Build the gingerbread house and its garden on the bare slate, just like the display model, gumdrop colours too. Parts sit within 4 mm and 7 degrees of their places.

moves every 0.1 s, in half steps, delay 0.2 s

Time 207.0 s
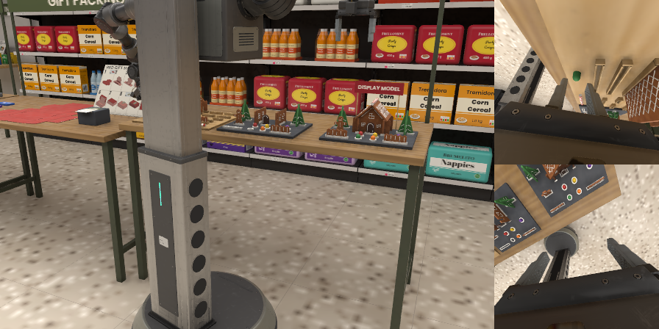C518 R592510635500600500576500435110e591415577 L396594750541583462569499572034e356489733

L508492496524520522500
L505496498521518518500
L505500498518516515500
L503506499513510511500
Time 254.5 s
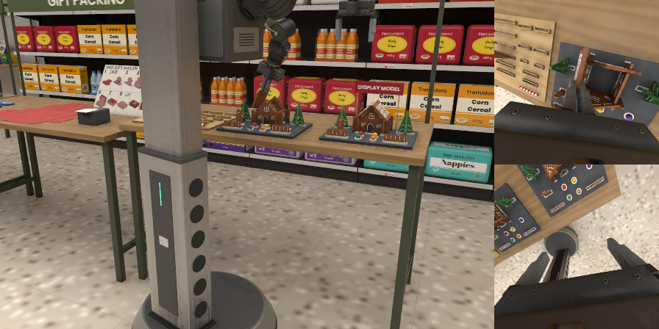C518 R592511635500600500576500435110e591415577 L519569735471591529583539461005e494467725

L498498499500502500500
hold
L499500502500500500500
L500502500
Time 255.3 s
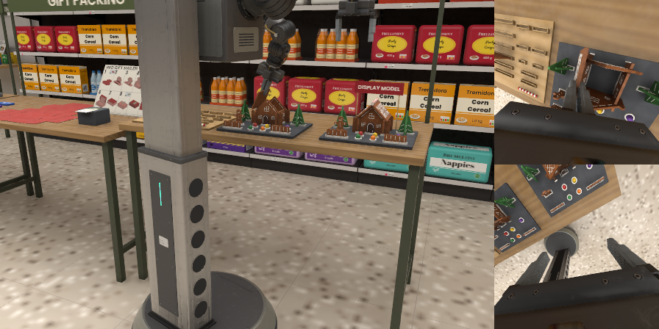C518 R592511635500600500576500435110e591415577 L519570735472591530583539460005e494467725

L500510500
L500506500
L500502500
hold
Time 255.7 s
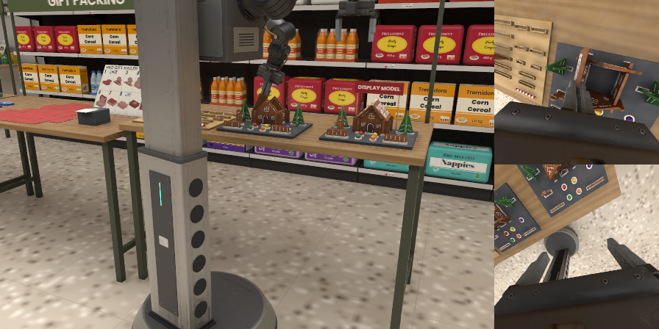C518 R592511635500600500576500435110e591415577 L519572735472591531583539461005e495469724

hold
L500500500500500500540
L500500500500500500540
L500500500500500500540
L500500500500500500540
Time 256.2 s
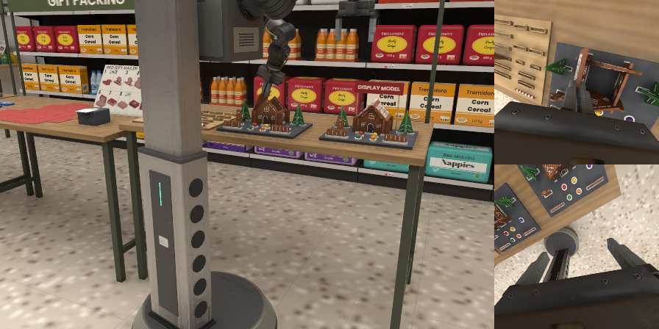C518 R592511635500600500576500435110e591415577 L519572735472591531583539461005e495469724

L500500500500500500540
L498500499500500500540
hold
hold
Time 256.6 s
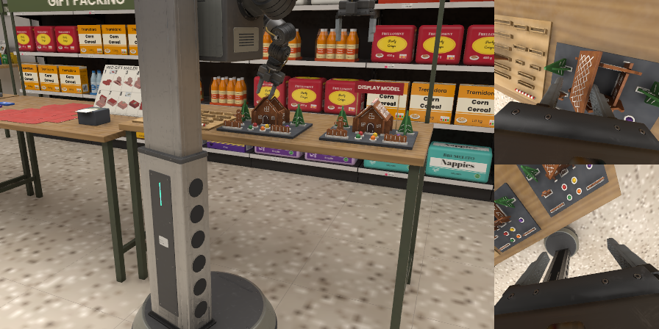C518 R592511635500600500576500435110e591415577 L520573735472591531583539461058e495469724

hold
hold
L503484497
L507472492500500500460
L505468491500498500460
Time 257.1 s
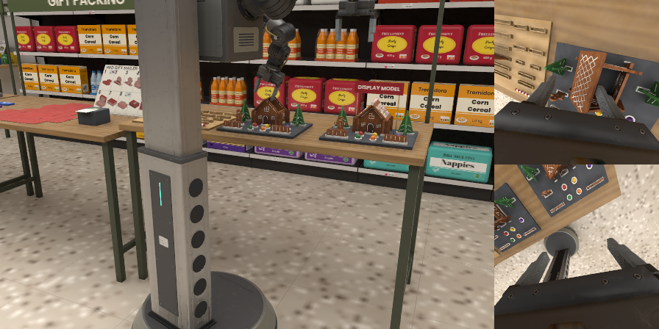C518 R592511635500600500576500435110e591415577 L519573735472591531583539461076e495469724

L497472497498496499460
L478482509495488496460
L454492519493480491468
L431502526490474488500
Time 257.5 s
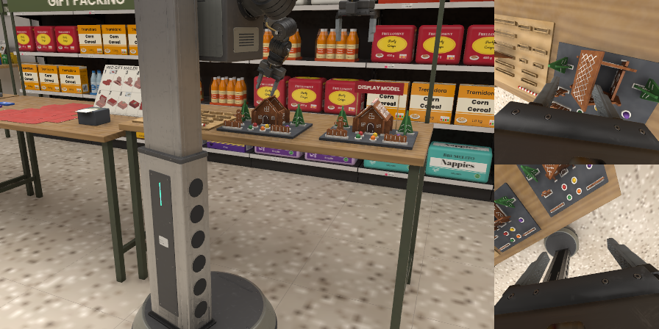C518 R592511634500600500576500435110e591415577 L520567733472591531584539462056e494465724

L416504531486468486500
L412508531486466486500e396494581
L412510529486466486500e390496572
L415510528488466487500
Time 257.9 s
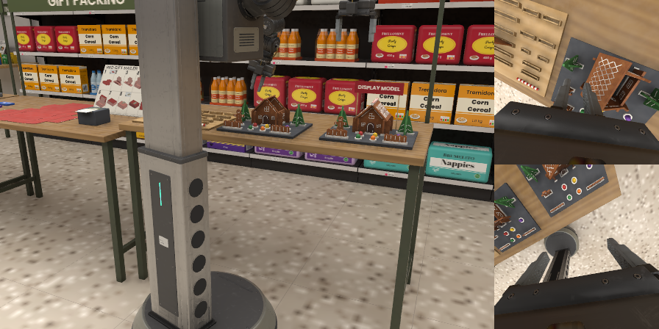C518 R593511635500600500576500435110e591415577 L508566738475595520592530475024e479463738

L414508532488466487500
L413510534486466486500
L410512535487466484500e356530545
L410514537487466484500e356534532
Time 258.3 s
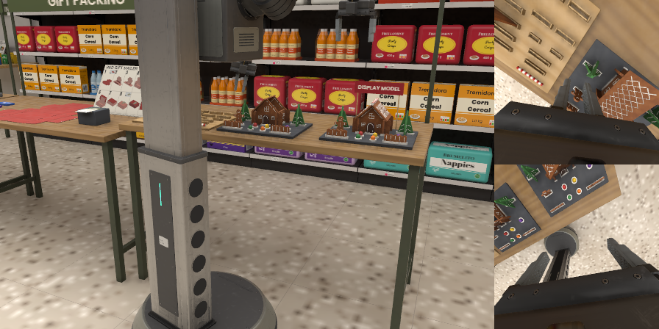C518 R592511634500600500576500435110e591415577 L490568745482598506598519496024e456463752

L410514535488466487500e361526519
L413512534488466487500
L414508532486468486500
L414508532486468486500
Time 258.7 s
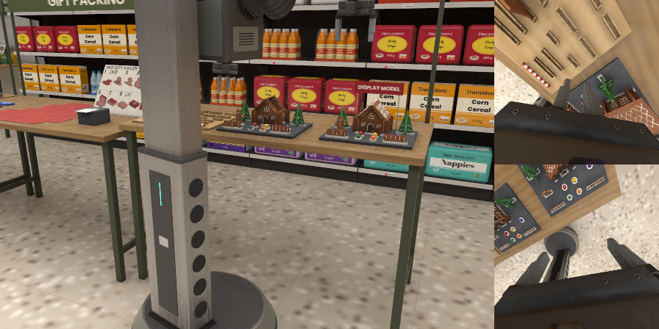C518 R592510635500600500576500435110e591414577 L471571752492599493598509519024e426468760

L414510532488466485500
L413510534488466485500e379532470
L411510538488466487500e393528467
L414508536488466487500e409516464
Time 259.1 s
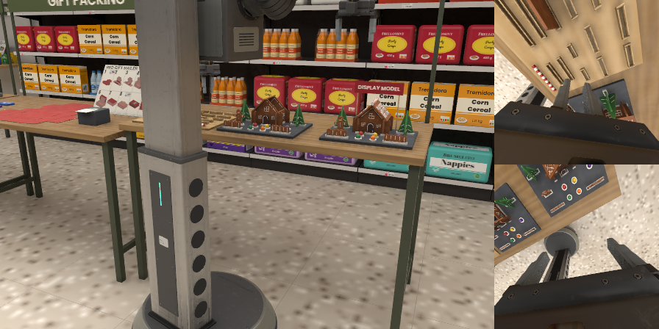C518 R592511635500600500576500435110e591415577 L454573759505598483591502542024e399473757

L417508533488466485500
L415508533487466484500
L417508535488468487500
L416510537488466487500
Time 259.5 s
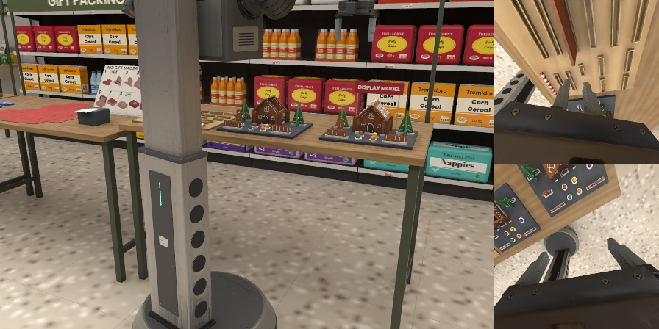C518 R592511635500600500576500435110e591414577 L435575767521595478578498563024e378477750

L418510538488466487500
L420512537488468487500
L428510533490472488500
L441512527491476490500
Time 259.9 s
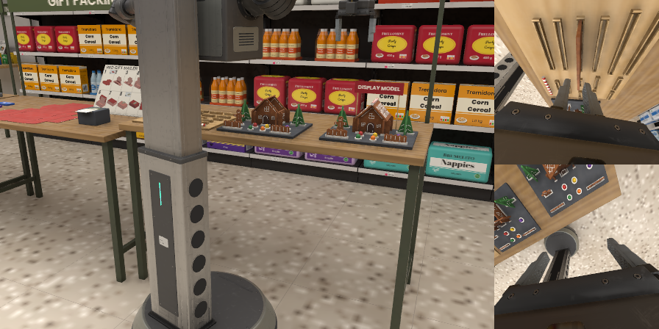C518 R592510635500600500576500435110e591414577 L418577774536590475560498580024e367480744

L457512518494482493500
L477514511497488497500
L492516505499494497500
L499512502
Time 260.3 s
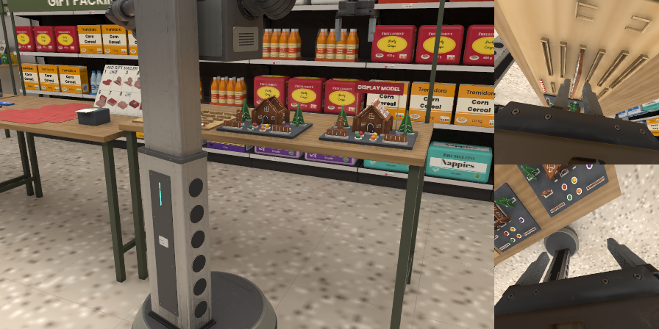C518 R592510635500600500576500435110e591414577 L405579780546585477545500589024e365483742

hold
hold
hold
L500508500
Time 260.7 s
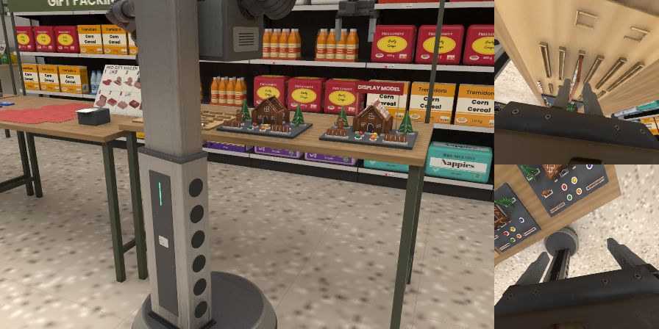C518 R592511635500600500576500435110e591414577 L404582781548585477543500590024e366484742

L500520500
L500530500
L500534500
L498536499
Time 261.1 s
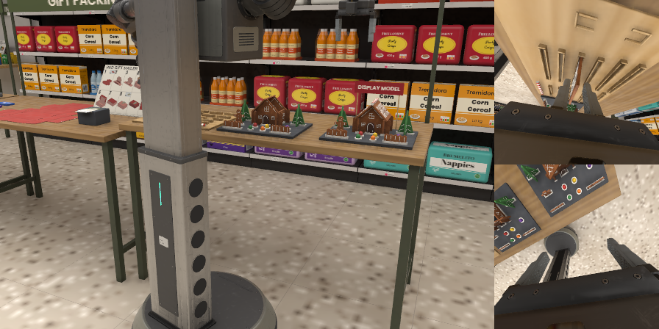C518 R592510635500600500576500435110e591414577 L404584781548585477543500590024e367485743

L501534498
L501528498
L498522499
hold
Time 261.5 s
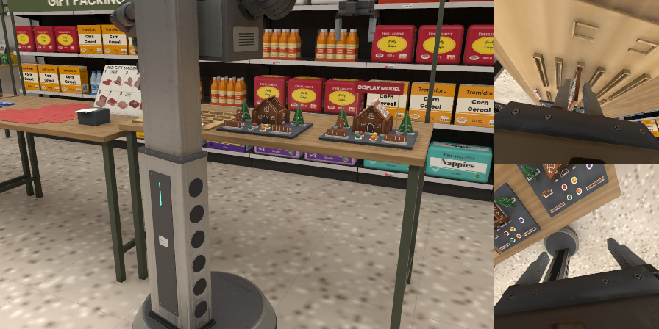C518 R592510635500600500576500435110e591414577 L404592780548585477543500590024e369488744

L500504500
hold
L500500500500500500476
hold
hold
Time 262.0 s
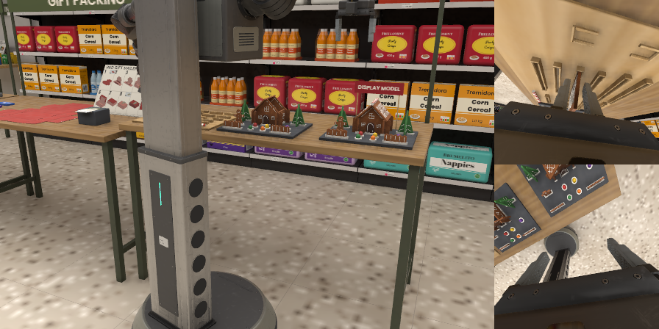C518 R592511635500600500576500435110e591414577 L404594780548585477543500590024e370490745

hold
hold
hold
hold
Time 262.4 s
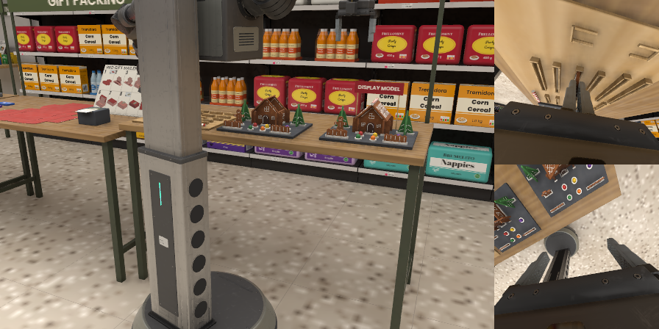C518 R592511635500600500576500435110e591414577 L404594781548585477543500590005e370490745

hold
L499484497
L498468499
L503458497498496499500
L514458492496492499500
L539458480491484497500
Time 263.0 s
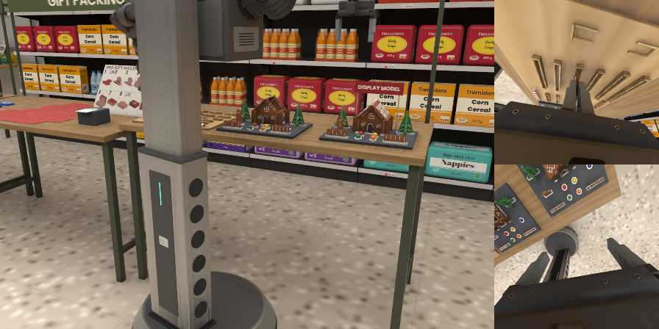C518 R592511635500600500576500435110e591414577 L404591781548585477543500590005e369488744

L564460466487478495500
L582464456485474494500
L591468450483472494500
L597474446484470492500
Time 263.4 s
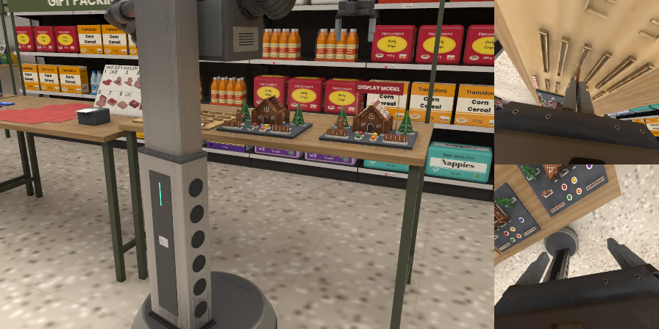C518 R592510635500600500576500435110e591414577 L411583777551583478533504594005e363485740

L600476443484470492500
L600476443484470492500
L599476445484472492500
L599478447484472492500e509500510
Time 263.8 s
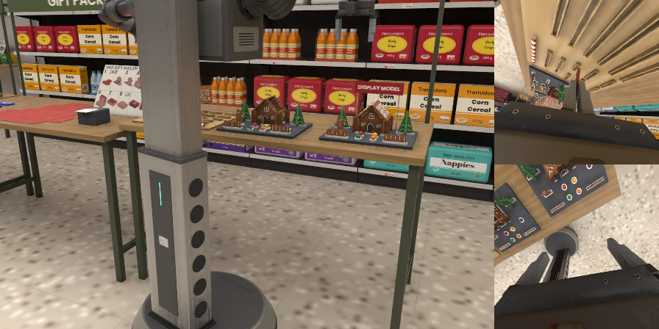C518 R592511635500600500576500435110e591414577 L431577766559578481513514598005e359483737

L601476446483470494500e519498518
L602476444483470494500
L601478441484470492500
L598478442484472492500
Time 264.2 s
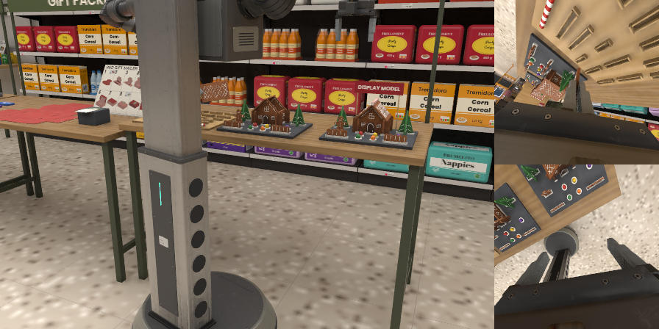C518 R592510635500600500576500435110e591414577 L451572755566574485493526596005e361483739

L599476447484472492500
L598476449483470494500
L596476448483470494500
L595478450483470494500e573522538
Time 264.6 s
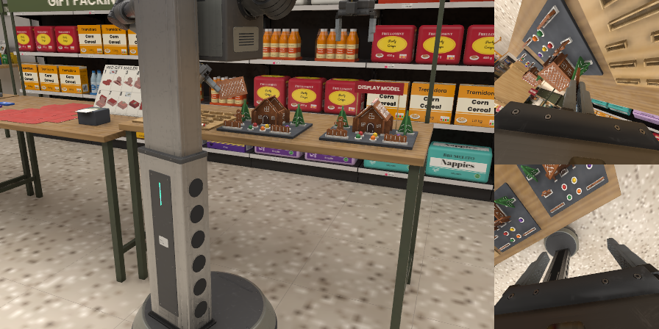C518 R592510635500600500576500435110e591414577 L472568743572569491475537589005e369486744

L596476452484472492500e589524537
L599474451484472492500e599524537
L600476449483470494500
L598482449483470494500
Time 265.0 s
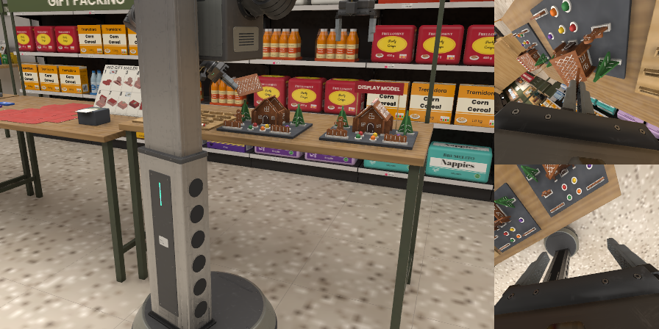C518 R592511635500600500576500435110e591414577 L492563733576565499459549577005e384491752

L596488448483468494500
L593498449483468494500
L588510452484468492500e630542495
L574534461484470492500
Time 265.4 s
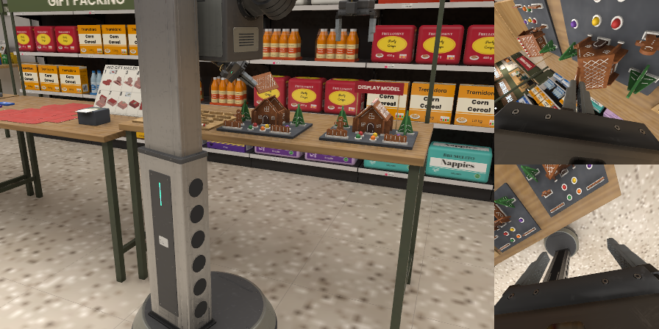C518 R592511635500600500576500435110e591415577 L512559722578562508446559559005e409497757

L556554470485472494500
L532568482489478496500
L511568493493484495500e502578467
L499554502495490496500e492554476
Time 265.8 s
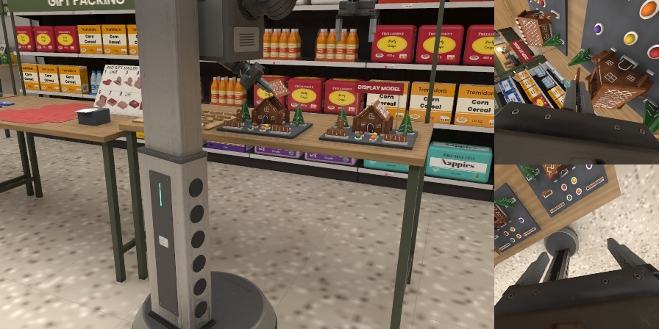C518 R593511635500600500576500435110e591415577 L528566714577561518438568539005e431509754

L496536500
L497518501500498500500
hold
hold
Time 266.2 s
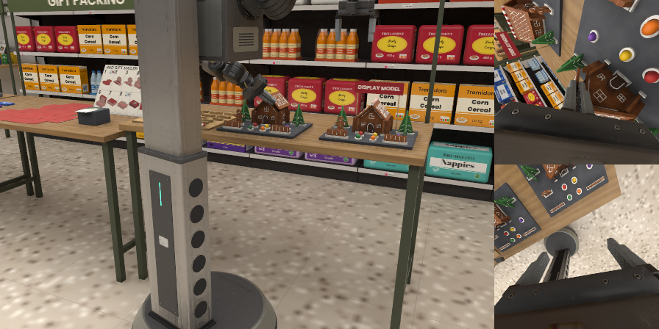C518 R592510635500600500576500435110e591415577 L530577713577560522436571530005e431521749

hold
hold
hold
L497502501
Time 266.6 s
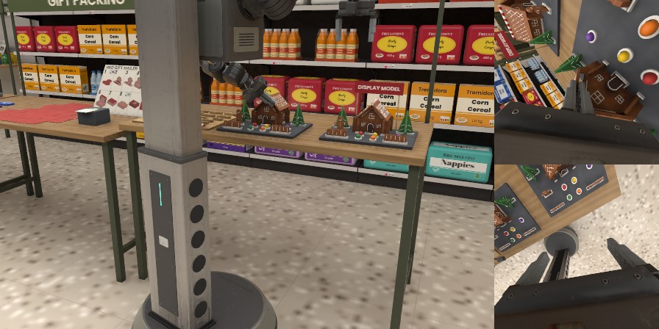C518 R592511635500600500576500435110e591415577 L530578713577560522436570530005e431522748

L495508502
L493510506
L495510507
L496510505
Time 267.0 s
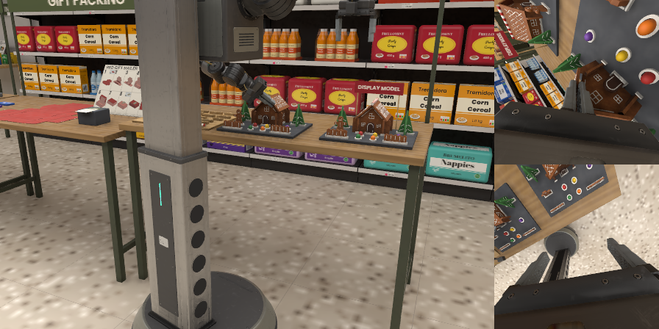C518 R592511635500600500576500435110e591415577 L529579713577560522436570530005e430522748

L497510501
hold
hold
hold
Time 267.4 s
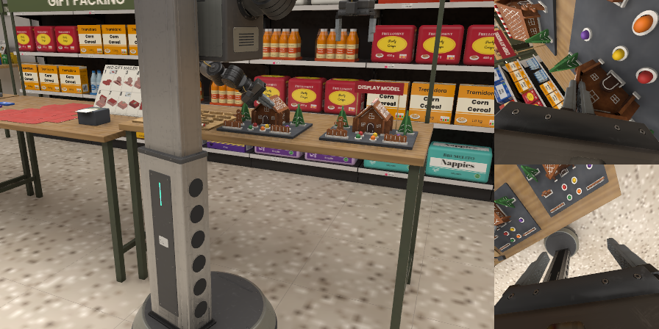C518 R592511635500600500576500435110e591415577 L529581714577560522436571530005e429523748

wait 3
L497500501
hold
hold
L498502499
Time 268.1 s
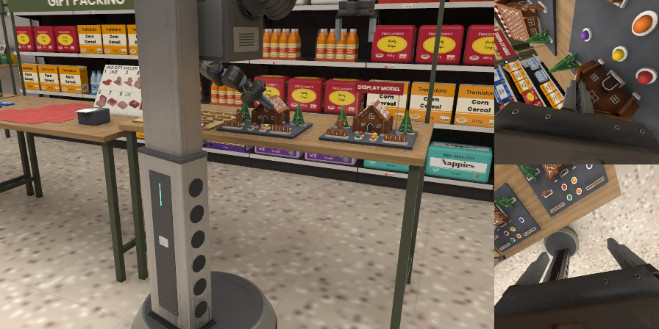C518 R592511635500600500576500435110e591415577 L529581714577560522436571530005e429524748

hold
hold
L498502499500500500514
L498500499500500500511
L499500502
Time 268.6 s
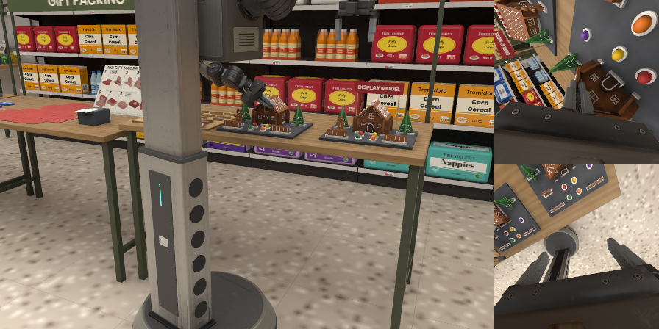C518 R592511635500600500576500435110e591415577 L528581714577560522436571531005e429524748

L499500502
hold
hold
hold
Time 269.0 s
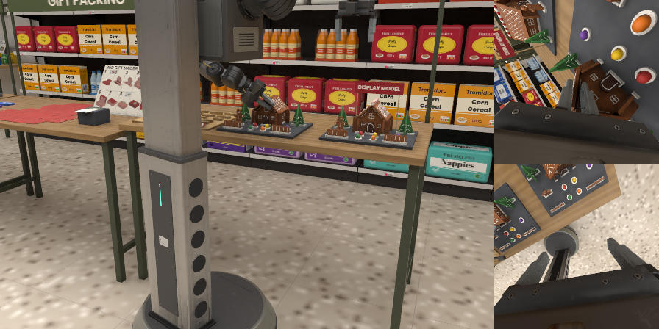C518 R592511635500600500576500435110e591415577 L528581714577560522436571530016e429524748

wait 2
L489494490
L478488479500500500512
L470484472e486508497
L469482474501502503500e485504499
L474484484503508503500e486486508
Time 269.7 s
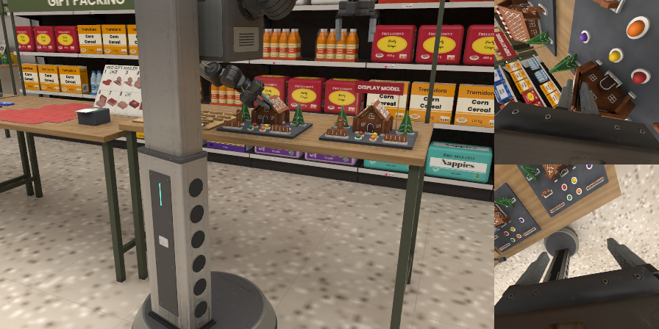C518 R592511635500600500576500435110e591415577 L526580712577560522436571530016e427525747

L476490495506516507500e486464520
L466500505508524512500
L452508510511530517500
L443512511512534519500
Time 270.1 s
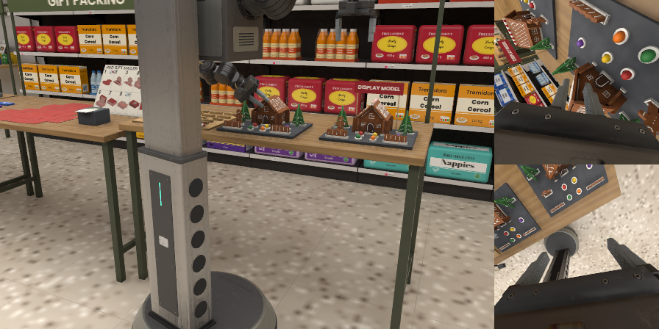C518 R592510635500600500576500435110e591414577 L520576708577561519436568536028e424522749

L440512512512534519500
L441514510512534519500
L443516511512536519500
L443514511512536519500e476448513
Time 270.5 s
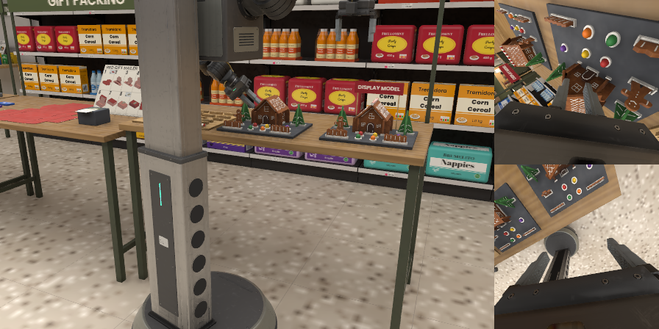C518 R592511635500600500576500435110e591415577 L510578711572569508439557555028e418509754

L440514512512534519500e477452511
L438514511512534519500e478456509
L438514511512536519500e471468504
L440510512513534517500e468478499
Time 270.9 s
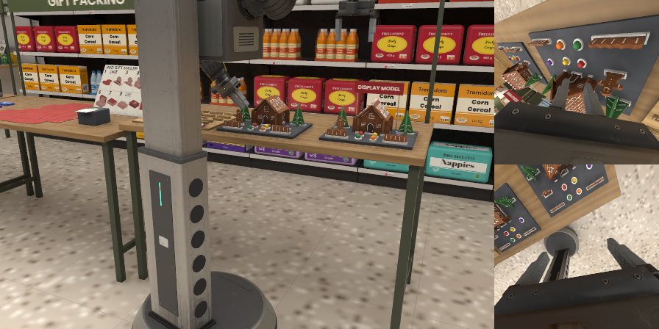C518 R592511635500600500576500435110e591414577 L498581713563578498449543574028e412499757

L440510512513534517500
L438512513512534519500
L437514515512534519500e479482499
L437514515512534519500e475490497
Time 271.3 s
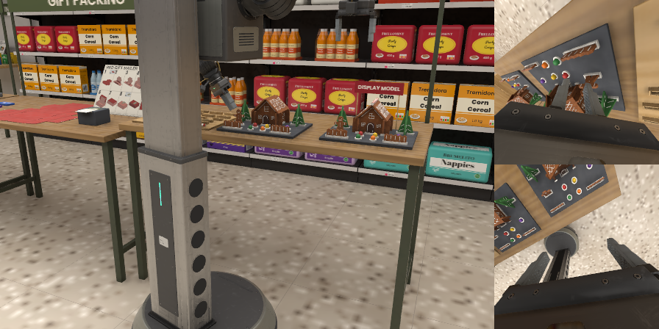C518 R592510635500600500576500435110e591414577 L485584715551586491465530588028e405494757

L438514513513536517500
L438512513515534518500
L438510513514534520500
L440510512512534519500e492496499
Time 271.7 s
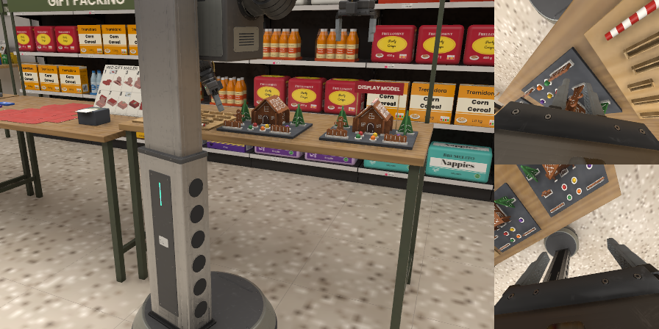C518 R592511635500600500576500435110e591414577 L472586718537592488485519597028e400491757

L440512512512534519500e488504498
L439514514513534517500e492502497
L439514514513534517500
L439514516515534518500
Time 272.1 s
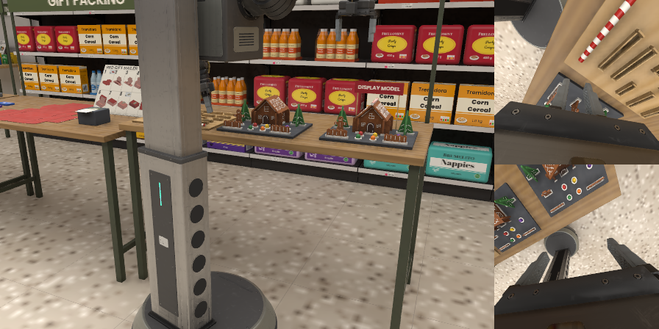C518 R592511635500600500576500435110e591415577 L459589721522597490507509599028e398490757

L441514516513534517500
L450514514511530517500e496512499
L460516511510524514500e499518497
L476518506507514509500
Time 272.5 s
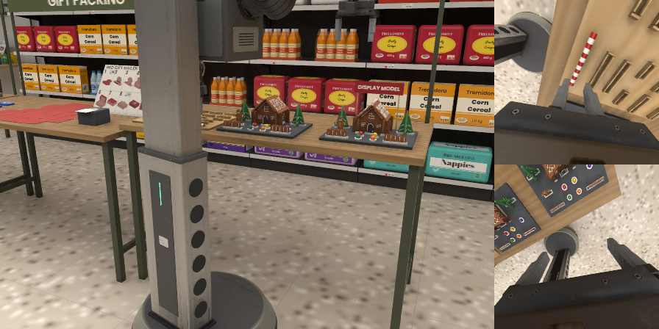C518 R592510635500600500576500435110e591415577 L446592724508600496531502595028e397489756

L490516503504508506500
L500510500
hold
hold
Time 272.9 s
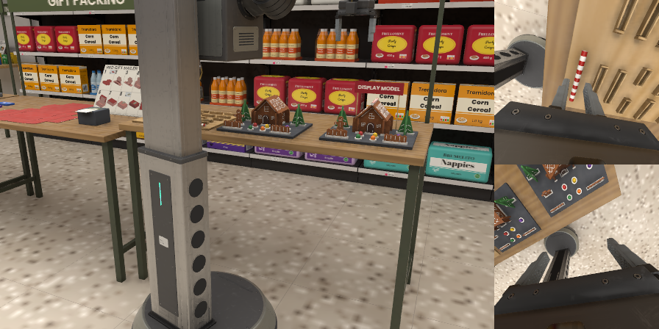C518 R592510635500600500576500435110e591414577 L441595726500600500543500590028e398492756

L500500500
hold
L500504500
L500514500
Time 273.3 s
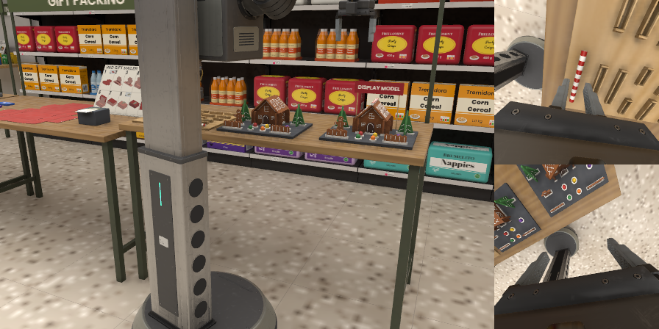C518 R592511635500600500576500435110e591414577 L441596726500600500543500590028e399493756

L500524500
L500530500
L502528501
L502524501
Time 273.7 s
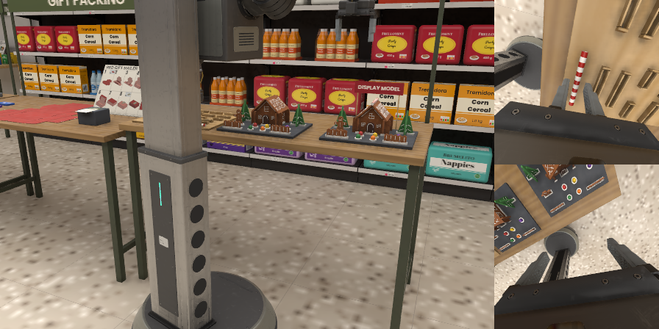C518 R592511635500600500576500435110e591414577 L441599726500600500543500590028e399495756

L500516500
hold
hold
hold
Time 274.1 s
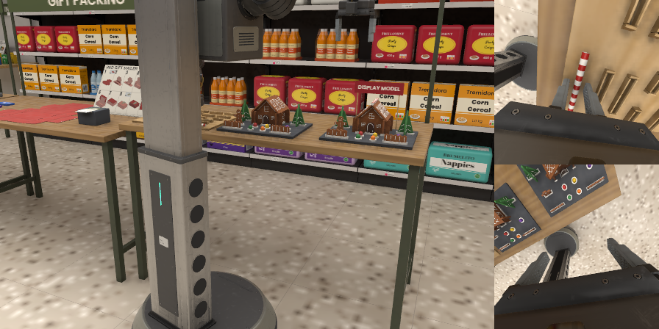C518 R592511635500600500576500435110e591414577 L441604726500600500543500590028e400498755

L500500500500500500480
hold
hold
hold
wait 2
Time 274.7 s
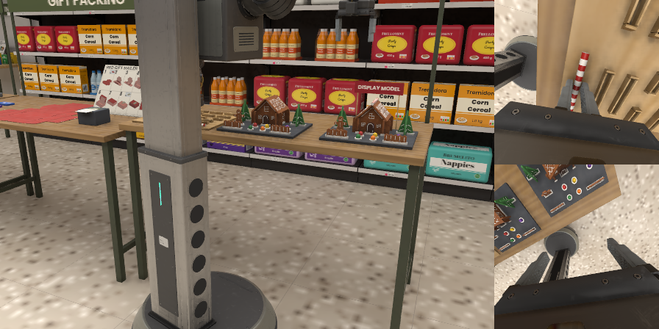C518 R592511635500600500576500435110e591414577 L441604726500600500543500590012e400498755

L500500500500500500496
L500500500500500500504
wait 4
L500484500500502500500
L502468501500506500500
L510454502500514500500
L523450502500522500500
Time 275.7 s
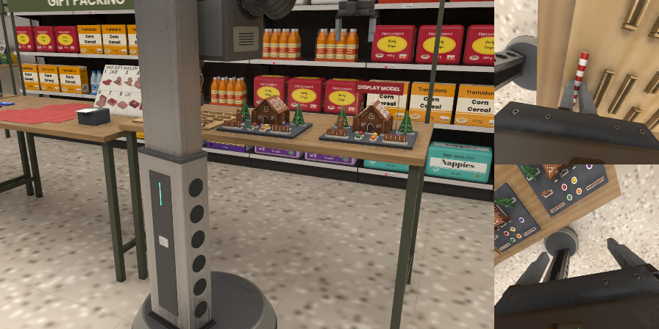C518 R592511635500600500576500435110e591414577 L441603726500600500543500590011e399497755

L542452503500530500500
L560456505500534500500e564468517
L571462505500538500500
L574468502499538502500
